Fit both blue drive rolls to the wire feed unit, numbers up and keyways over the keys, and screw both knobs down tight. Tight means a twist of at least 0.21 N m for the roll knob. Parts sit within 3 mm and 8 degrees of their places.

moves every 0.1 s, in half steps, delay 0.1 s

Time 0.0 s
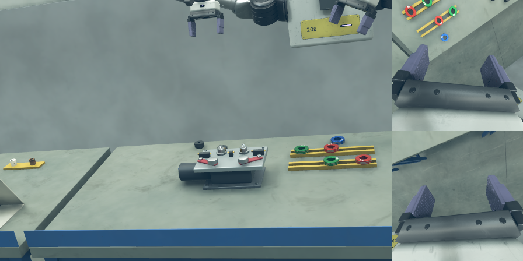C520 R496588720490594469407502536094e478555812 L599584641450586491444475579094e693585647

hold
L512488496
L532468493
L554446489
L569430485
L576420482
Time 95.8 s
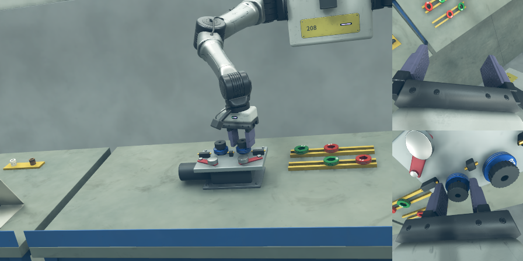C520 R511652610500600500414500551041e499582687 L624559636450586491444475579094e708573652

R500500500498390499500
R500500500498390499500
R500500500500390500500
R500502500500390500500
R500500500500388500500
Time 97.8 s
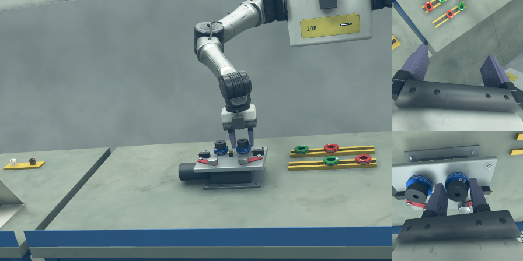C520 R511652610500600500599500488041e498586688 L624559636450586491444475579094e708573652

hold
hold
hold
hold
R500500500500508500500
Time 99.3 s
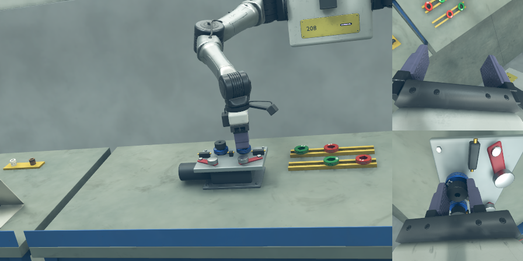C520 R511652610500600500482500402033e498585688 L624560636450586491444475579094e708573652

R501500498500610500500
R501500498500610500500
R502500497500610500500
R501500496500612500500
R501500496500610500500
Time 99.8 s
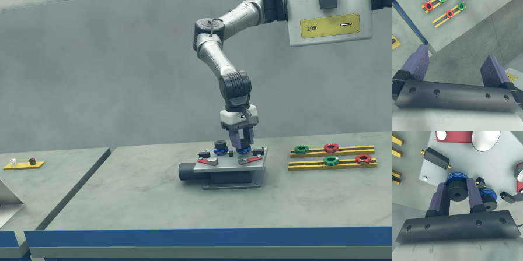C520 R511652611500600500408500462033e498584688 L624560636450586491444475579094e708573652

R501500496500610500500e505492496
R499500497500610500500
R499500497500610500500
R499500497499610502500
R498500496499610502500
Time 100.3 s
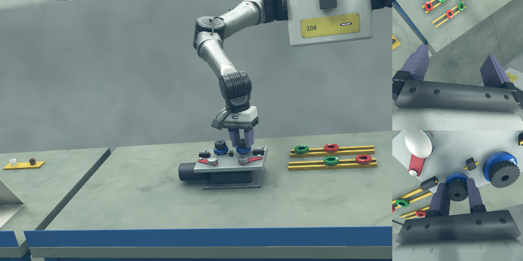C520 R512652611500600500418500558033e499582688 L624560636450586491444475579094e708573652

R498500496500612500500
R498500496500610500500e505490496
R498500496500610500500
R497500498499608502500
R498500499500594500500
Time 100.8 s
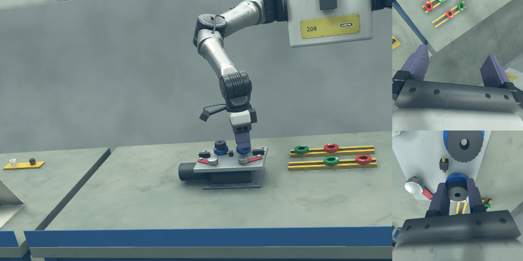C520 R512652610500600500505500600033e500580687 L624560636450586491444475579094e707573652

R498500499500576500500
R498500499500560500500
R498500499500546500500
R501500498500526500500
R499500497500510500500
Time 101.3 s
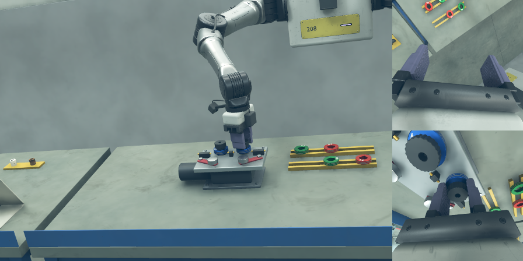C520 R511652610500600500558500581032e500579687 L624560636450586491444475579094e707573652

hold
hold
R499500497500502500510
hold
hold
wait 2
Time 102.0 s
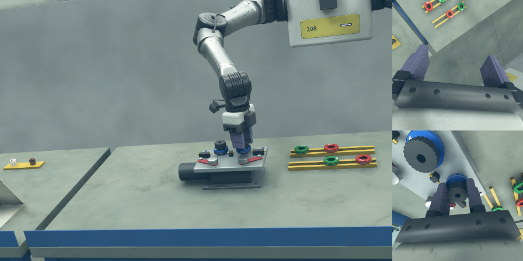C520 R511652610500600500560500580033e500579687 L624560636450586491444475579094e707573652

hold
R501488503499498502500
R501466503496498502500
R501448503491494503540
R502442508481488506540
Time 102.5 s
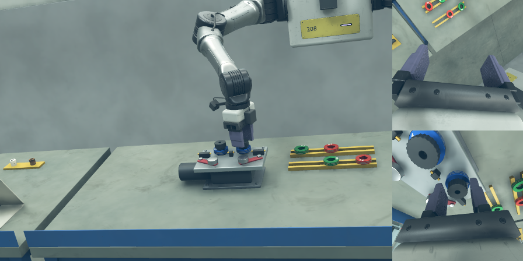C520 R512649610499600499560501580042e499577688 L624559636450586491444475579094e707573652

R503444517472484510540
R505450525470484511540
R508456530470484511540
R512458535469482513536
R512460540471482514500
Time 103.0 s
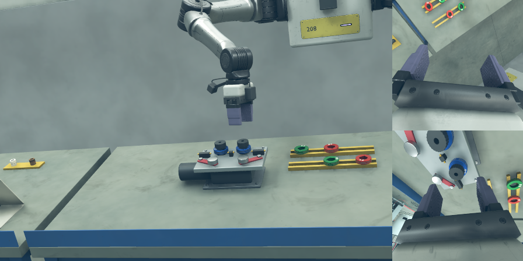C520 R512636614493597478549522584062e488565699 L624559636450586491444475579094e707573652

R512460540473484515500e462480552
R513460538473484515500e459504552
R511460537471484517500e459518552
R509468533475488515500e468520543
R507476522483492510500e481512528
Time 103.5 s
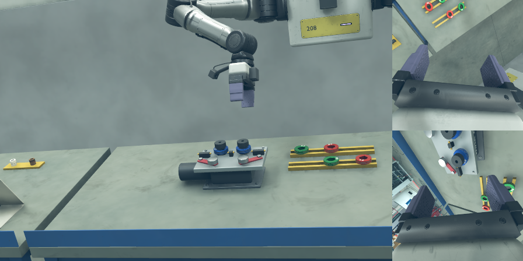C520 R516624625485585449529553580094e477562713 L624560636450586491444475579094e708573652

R503488509492496504500e491508513
R501496503
hold
hold
hold
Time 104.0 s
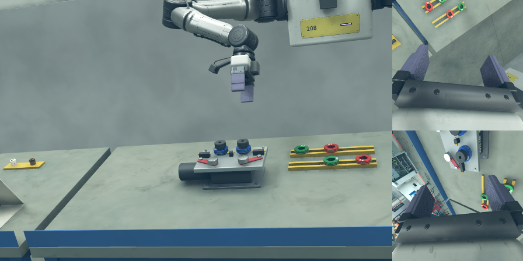C520 R517620629484580442524560576094e474564717 L624559636450586491444475579094e708573652

hold
hold
hold
hold
hold
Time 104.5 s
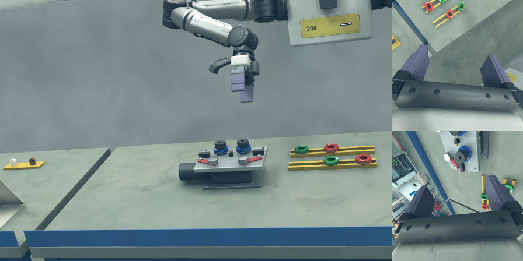C520 R517621628484580442524560576094e474564717 L624559636450586491444475579094e708573652

done
